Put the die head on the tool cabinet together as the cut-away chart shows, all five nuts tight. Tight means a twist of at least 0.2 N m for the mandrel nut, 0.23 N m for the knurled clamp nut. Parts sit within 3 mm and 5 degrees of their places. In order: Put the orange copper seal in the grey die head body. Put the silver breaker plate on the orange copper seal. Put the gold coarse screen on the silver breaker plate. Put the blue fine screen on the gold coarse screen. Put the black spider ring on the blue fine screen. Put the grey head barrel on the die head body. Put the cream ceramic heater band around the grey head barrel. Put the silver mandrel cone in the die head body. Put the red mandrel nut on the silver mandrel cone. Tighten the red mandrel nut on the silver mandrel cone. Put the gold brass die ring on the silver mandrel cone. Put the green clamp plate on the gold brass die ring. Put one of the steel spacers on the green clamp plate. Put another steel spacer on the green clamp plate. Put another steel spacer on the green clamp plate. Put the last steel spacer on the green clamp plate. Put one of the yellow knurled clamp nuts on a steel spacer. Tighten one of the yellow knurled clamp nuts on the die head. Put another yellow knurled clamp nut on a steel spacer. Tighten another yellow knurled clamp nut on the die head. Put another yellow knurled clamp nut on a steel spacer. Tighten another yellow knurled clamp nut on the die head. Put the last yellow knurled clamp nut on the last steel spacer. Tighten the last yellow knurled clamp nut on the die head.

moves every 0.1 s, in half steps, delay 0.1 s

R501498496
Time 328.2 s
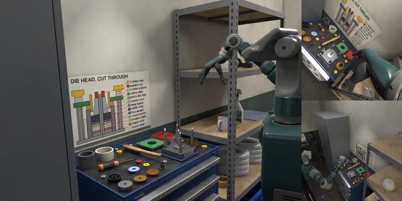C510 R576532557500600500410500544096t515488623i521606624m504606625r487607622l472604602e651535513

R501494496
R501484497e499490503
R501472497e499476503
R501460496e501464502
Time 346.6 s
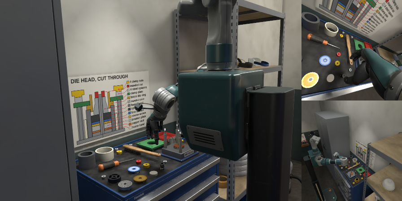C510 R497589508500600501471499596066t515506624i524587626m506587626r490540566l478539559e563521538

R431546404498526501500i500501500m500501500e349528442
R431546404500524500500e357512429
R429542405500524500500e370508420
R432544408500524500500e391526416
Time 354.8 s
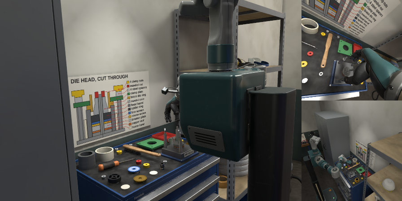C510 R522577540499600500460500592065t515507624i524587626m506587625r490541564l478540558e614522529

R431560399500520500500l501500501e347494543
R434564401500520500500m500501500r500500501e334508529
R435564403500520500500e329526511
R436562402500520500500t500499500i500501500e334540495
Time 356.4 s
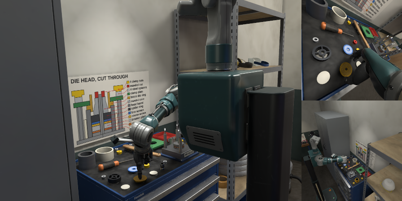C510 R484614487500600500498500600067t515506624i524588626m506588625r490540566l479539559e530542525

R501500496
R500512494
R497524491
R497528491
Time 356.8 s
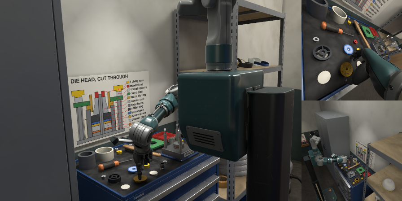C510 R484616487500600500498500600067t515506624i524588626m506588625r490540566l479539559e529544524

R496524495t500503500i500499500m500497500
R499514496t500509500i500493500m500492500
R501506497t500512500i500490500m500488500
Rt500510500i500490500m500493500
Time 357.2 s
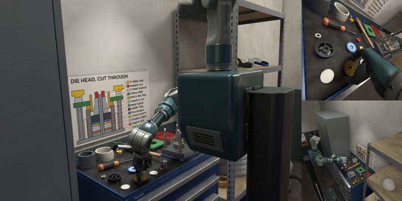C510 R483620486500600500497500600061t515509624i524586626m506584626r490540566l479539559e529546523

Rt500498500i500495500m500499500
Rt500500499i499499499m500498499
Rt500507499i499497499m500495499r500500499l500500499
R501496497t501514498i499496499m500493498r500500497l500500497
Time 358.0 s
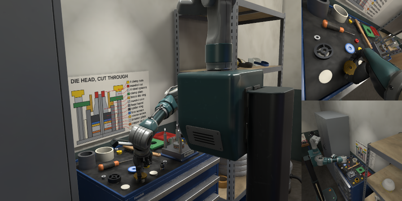C510 R484615488500600500496500600048t516515624i524577625m506579625r490540562l479539556e532540527

R566440587500482500500r500500497l500500498
R570438592500480500500e639432554
R570440592502480499500t501515498r500501497l500500498e653434540
R569442590502480499500e666448522
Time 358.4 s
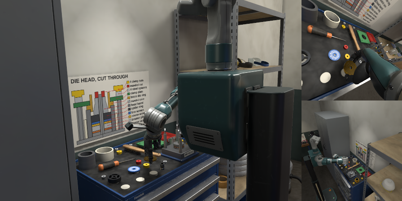C510 R496604504500600499485501599048t515515624i524577625m506578625r490540559l479540554e553530536

R569442590500480500500e678460503
R570442592500482500500r499501498l500501499e684472486
R570442592502482499500e674486468
R569444590502480499500
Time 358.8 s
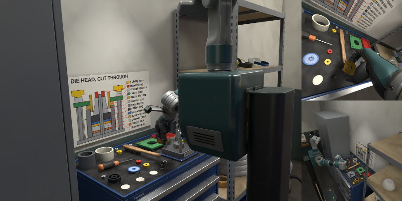C510 R511592524500600500471500596048t515515624i524577625m506578625r490541557l479540552e588520538

R567440590502480499500t500515498r500502499l500501499
R565444589500482500500
R558472583500482500500
R550506571502484499500
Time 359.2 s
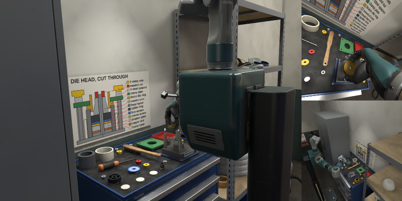C510 R527579545500600500457500590048t515515624i524577625m506578625r490543556l478542551e623524524

R533532543502490499500
R512542515
R500532500
R499516496
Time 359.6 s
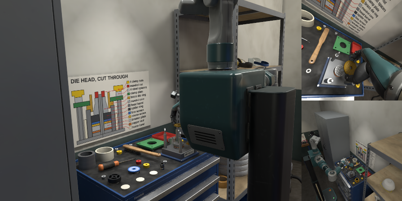C510 R532586554500600500451500587048t515515624i524577625m506578625r490543556l478542551e626527522

hold
hold
hold
hold
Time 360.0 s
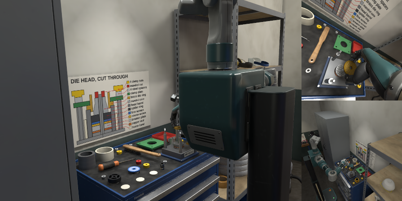C510 R532587554500600500451500587048t515515624i524577625m506578625r490543556l478542551e627527522

R495504498501500497500
R491510499
R493518498
R496522495499500498500
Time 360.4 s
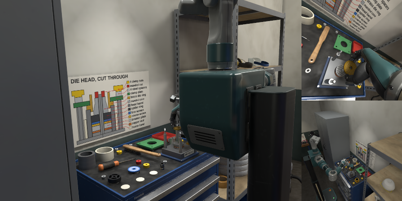C510 R531588554501600500451500587048t515515624i524577625m506578625r490543556l478542551e625527523

R500522494
R499524496
R499534496
R499546496
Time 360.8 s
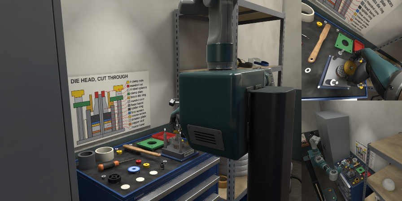C510 R531594554502600500451501587048t514515624i524577625m506578625r490543556l478542551e623527524

R501554496
R501554496
R501542496
R501528497
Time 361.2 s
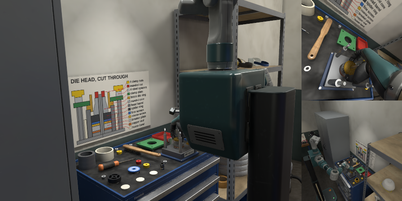C510 R531605554502600500451501587048t514515624i524577625m506579625r490543556l478542551e621528526

hold
R501504496t503515498m500492499
R501502496
hold
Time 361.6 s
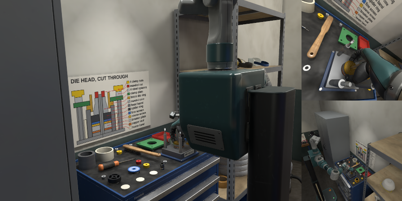C510 R531607554502600500451501587048t514515624i524577625m506578625r490543556l478542551e620529526

Rt501511499i500496500m500494499
Rt500504500i500498500m500498500
R499504496t500499500i500501500m500501500
Rt500499500i500501500m500501500
Rt500498500i500502500m500502500
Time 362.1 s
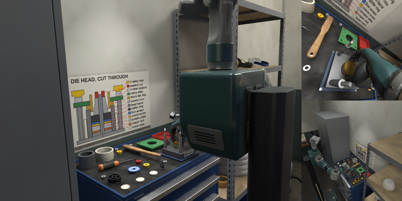C510 R531607554502600500451501587050t515513624i524578625m506580625r490543556l478542551e620529526

Rt500498500i500503500m500502500
R501498497t500495500i500507500m500505500r500499501l500499501
Rt500495500i500507500m500506500r500499502
Rm500504500r500498506l501498505
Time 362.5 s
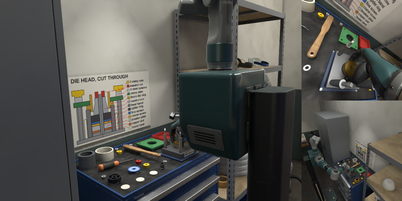C510 R531608554502600500451501587059t514509624i524583625m506584625r490543556l478541551e620529526

Rr500499504l501499504
Rr500499507
R499496496r500499505l501499503
R501490496r500499503
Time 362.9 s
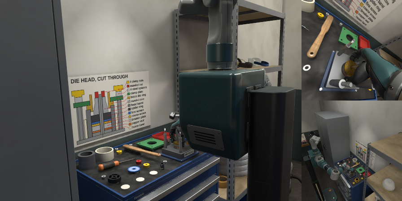C510 R531608554502600500451501587064t514507624i524586625m506586625r490541563l479540556e620529526

R502470495r500500502l500499502
R502444495r500500501l500500502
R498410494
R490386491
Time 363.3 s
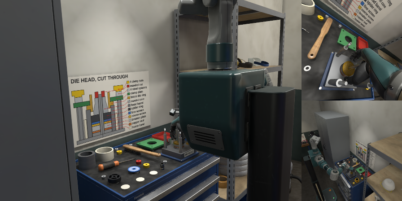C510 R531599554502600500451501587064t514507624i524586625m506586625r490540566l479539559e623528524

R467386474
R444406452i500501500e460466523
R418456434500498500500
R405504422m500501500
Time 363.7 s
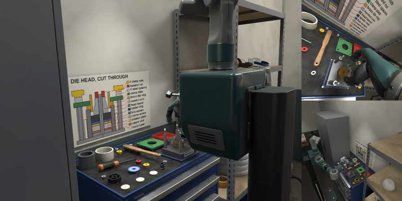C510 R525580549501600500451501587065t514507624i524586625m506587625r490540566l479539559e620524526

R405544420
R408560423t501499500
R412566423499500503500
R414564421t500499500i499501500e367516521
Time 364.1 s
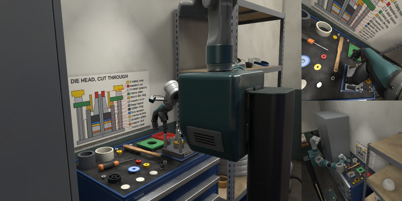C510 R506586534502600500451501587065t515507624i524587625m506587625r490540566l479539559e595519536

R412564423e360524508
R410566424i500501500m500501500e361534498
R414566427501500502500e372544487
R423564435
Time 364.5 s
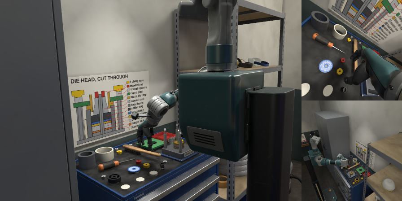C510 R487600518501600500451501587067t515506624i523588625m506588625r490540566l479539559e565524539

R449556455
R474546475
R492528490e485516495
R499516496e492506496
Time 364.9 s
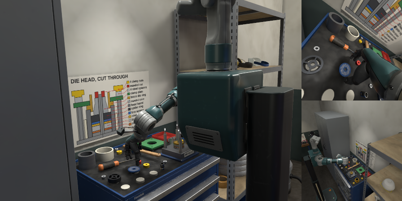C510 R475612509500600500451500587067t515506624i524588625m506588625r490540566l479539559e548533535

hold
hold
hold
hold
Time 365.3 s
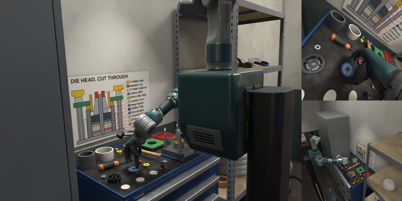C510 R475614508500600500451500587067t515506624i524588625m506588625r490540566l479539559e547534534

R504512499
R506526498
R506532498
R502526499t500503500i500497500m500497500
R501516497t500509500i500492500m500492500
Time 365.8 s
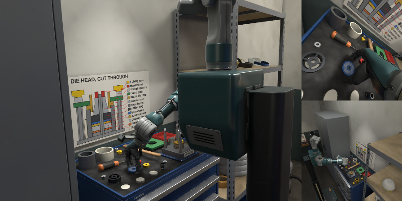C510 R476618509500600500451500587067t515506624i524588625m506588625r490540566l479539559e548537534

R501506496t500512500i500488500m500488500
Rt500502500i500499500m500499500
Rt500505500i500498500m500498500r500500499l500501499
R499500498t501511499i499496500m500497499r500500497l500500498
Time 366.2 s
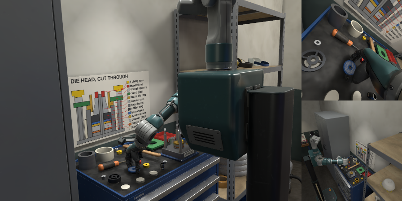C510 R476621509500600500451500587053t515513624i524581626m506581625r490540566l479539559e547538534

Rt501515498i499493499m500493498l501500497
R501496497i499493499r500500497l501501497
R501478497t501514498i499491499m500492499r500500497
R504454501r500500497l500500498e508470505
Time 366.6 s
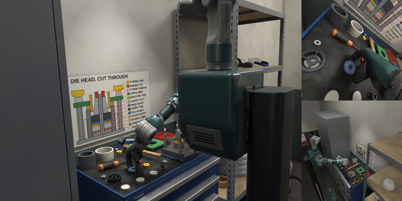C510 R476620509500600500451500587049t515516624i524580625m506580625r490540563l479540556e548537534

R517426511r500500497l500500498e530452512
R534410524r500500497l500500498e556442520
R556416541e589444521
R575434554r500501498l500501498e613456518
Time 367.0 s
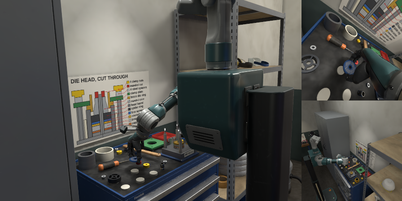C510 R479607512500600500451500587049t515516624i524579625m506579625r490540559l479540553e554529537

R583444563e629468510
R582452568e630476499
R582450568t500514498r499501499l500501499e632480488
R584448565e637488478
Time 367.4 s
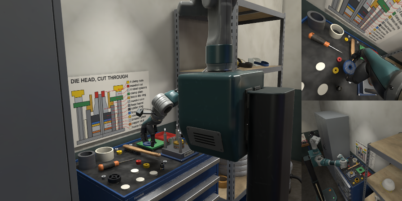C510 R496595525500600500451500587049t515515624i524579625m506579625r490541558l478541552e579522539

R585450565e635502468
R584450567r500501499e625506458
R583450570
R580456567
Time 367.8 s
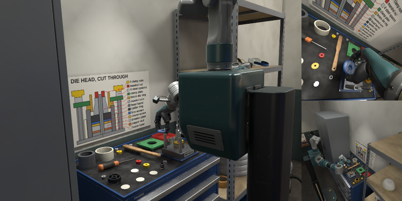C510 R514584539500600500451500587049t515515624i524579625m506579625r490542557l478542551e607520533

R573486559
R560520548
R538540529
R516540509
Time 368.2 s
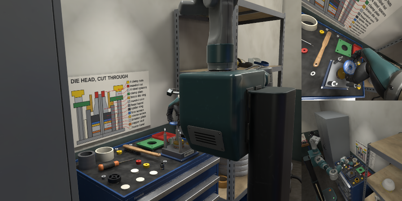C510 R529581552500600500451500587049t515515624i524579625m506579625r490542556l478542551e624526523

R501526497
R498512494
hold
hold
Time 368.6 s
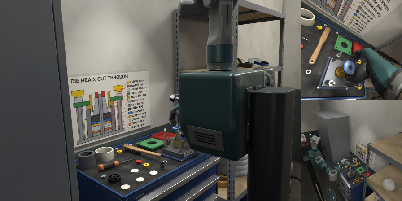C510 R531587554500600500451500587049t515515624i524579625m506579625r490542556l478542551e625527523

hold
hold
R506498498
R510498498
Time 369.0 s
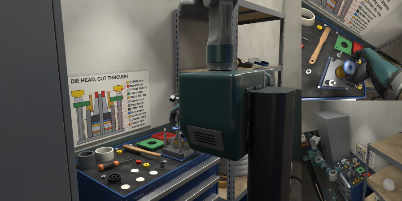C510 R531587554500600500451500587049t515515624i524579625m506579625r490542556l478542551e626527522

hold
hold
hold
R499508498501500497500
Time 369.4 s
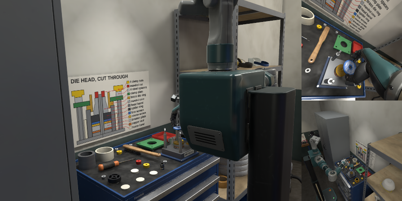C510 R532587554500600500451500587049t515515624i524579625m506579625r490542556l478542551e626527522

R501516497
R501522496
R501524496
R501530496
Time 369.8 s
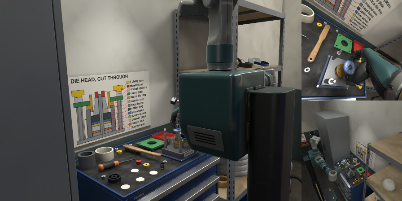C510 R532592554501600500451500587049t515515624i524579625m506579625r490542556l478542551e626528522

R501538496
R501548497
R501554497
R501546497
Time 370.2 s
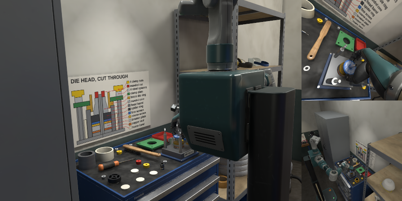C510 R532601554501600500451500587049t515516624i524579625m506579625r490542556l478542551e624528524

R502532495
R502516495
hold
hold
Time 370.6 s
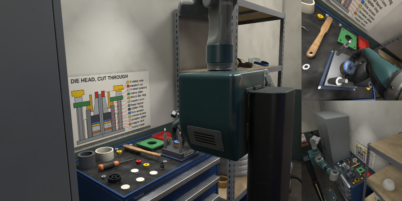C510 R532606554501600501451500587049t515516624i524579625m506579625r490542556l478542551e623529524

Rt501511499i500494500m500495499
R501502497t500504500i500498500m500498500
Rt500499500i500501500m500501500
Rt500499500m500501500
Rt500498500i499502500m500502500
Rt500498500i499502500m500502500
Rt500494500i500505500m500505500r500499501l500499501
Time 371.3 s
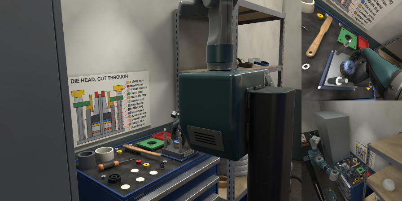C510 R533606554501600500451500587053t515514624i524582626m506581625r490542556l478542551e623529524

Rt500494500i500505500r500497503
Ri500503500r500498506l501498505
Rl501499504
Rr500500503
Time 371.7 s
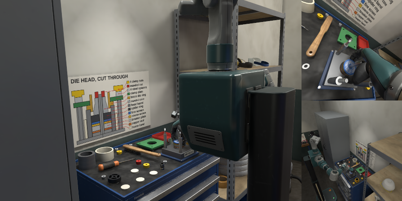C510 R533606554501600500451500587064t515508625i524587626m506586625r490540561l478540554e623529524

R499496496r500500502l501499503
R499492496r500500502
R501472497r500500502
R501446497r500500502l500500502
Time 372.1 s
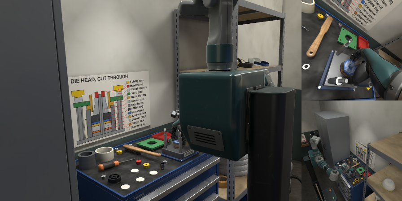C510 R533605554501600500451500587064t515507624i524587626m506586625r490540564l479539558e623529524

R495412493r500500502
R488388485
R471384468500502500500
R451400448m501501500e465466521
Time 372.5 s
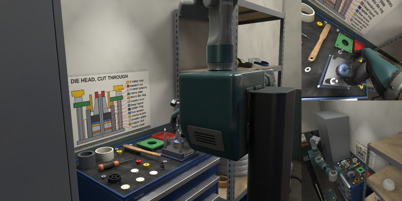C510 R531586553501600501451500587064t515507624i524587626m506586625r490540566l479539559e625527523

R427442429500502500500e430452541
R410482418t500499500m500501500e403452550
R403520414499502498500
R403538414
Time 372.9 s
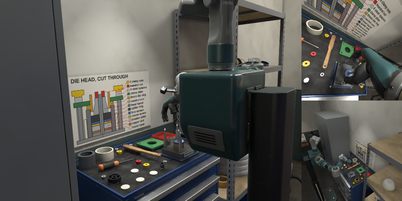C510 R518576540500600501452499588065t515507625i524587626m507587625r490540566l479539559e612519530

R406546413500504500500
R408546412i500501500m500501500e351500525
R409546414499502503500e352508509
R411548415t500499500e358518497
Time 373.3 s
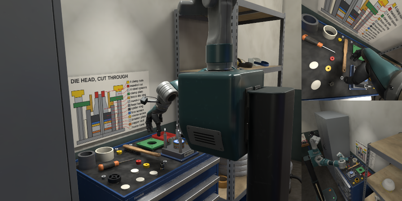C510 R495586521501600501454500589066t515507625i524587626m506587625r490540566l479539559e572517538

R412550417500502500500e358528484
R412550417500502500500e362532472
R412550417501502502500e374540463
R412548417501502502500e380542452
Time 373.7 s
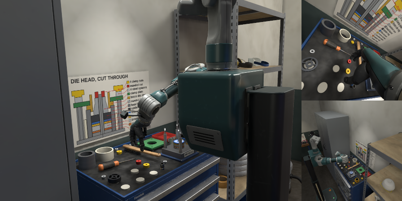C510 R479595506501600500455500589067t515506625i524588626m506588625r490540566l479539559e549521535

R415546418e389542447
R419542423498502501500i500501500e403542440
R444542446e437540455
R473536472501502502500e467528474
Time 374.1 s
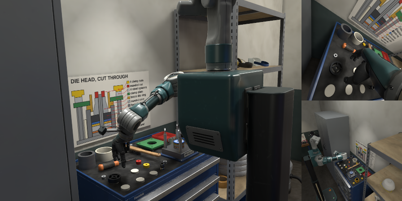C510 R461605490501600500457500590067t515506625i524588626m506588625r490540566l479539559e526530524

R495526491
R501510497
hold
hold
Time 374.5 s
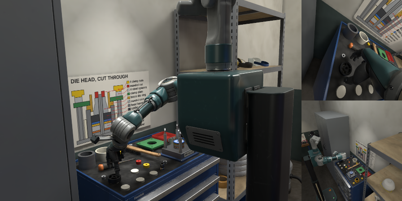C510 R457611486500600500457500590067t515506625i524588626m506588625r490540566l479539559e521534520

hold
R497518497
R493534498
R496542499
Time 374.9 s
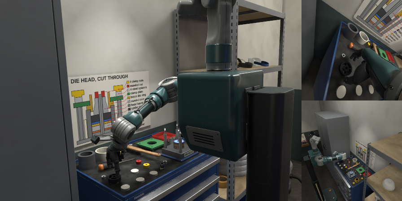C510 R457612486500600500457500590067t515506625i524588626m506588625r490540566l479539559e521535520

R497534499t500502500i500498500m500497500
R501522496t500508500i500493500m500492500
R501508496t500511500i500489500m500488500
Rt500511500i500489500m500493500
